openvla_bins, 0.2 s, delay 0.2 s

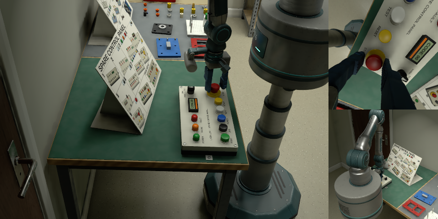R 176 -85 1417, -3 76 64, -96 14 -22, 47. Base. Camera 911, 4 -77 -64

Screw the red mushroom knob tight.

134 131 125 131 64 75 133 128 128 128
